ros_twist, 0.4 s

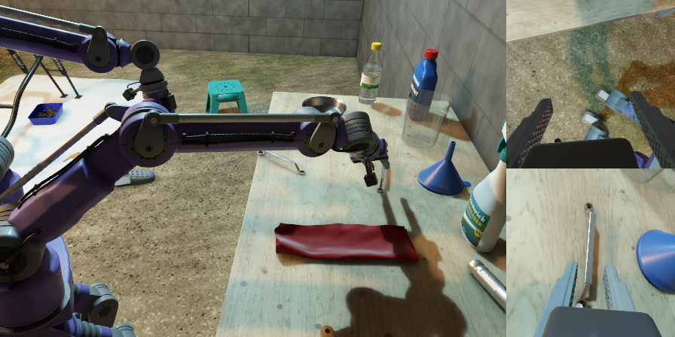R 748 -416 61, 69 14 -71, 53 -77 36, 27. L 338 -67 94, -1 -32 -95, -79 -58 20, 80. Camera -27 -905 648, 50 66 -57, 80 -60 0

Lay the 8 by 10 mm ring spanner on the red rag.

right_twist: {linear: {x: 0.035, y: 0.007, z: -0.036}, angular: {x: 0.00, y: 0.00, z: 0.00}}
right_gripper: {position: 0.027}
left_twist: {linear: {x: 0.000, y: 0.000, z: 0.000}, angular: {x: 0.00, y: 0.00, z: 0.00}}
left_gripper: {position: 0.080}
